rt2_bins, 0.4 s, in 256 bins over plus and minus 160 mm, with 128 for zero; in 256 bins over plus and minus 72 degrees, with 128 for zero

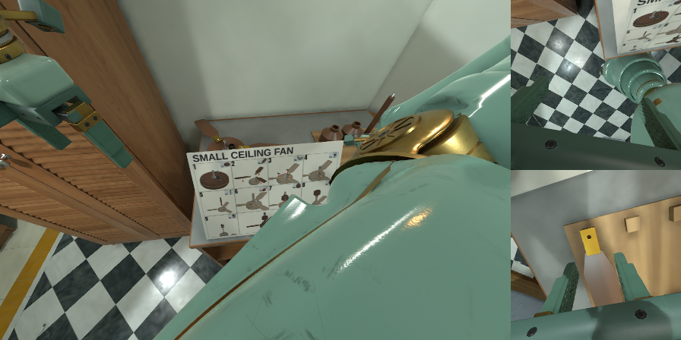R 90 -538 920, 0 0 -100, 74 -67 0, 45. L 404 -3 1208, 0 0 -100, -89 -46 0, 110. Base. Head -46 54. Camera 105 -52 1396, 40 -42 -81, -72 -70 0

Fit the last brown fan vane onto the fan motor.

0 123 131 101 128 128 129 150 128 128 128 128 128 128 0 128 128 128 128 128
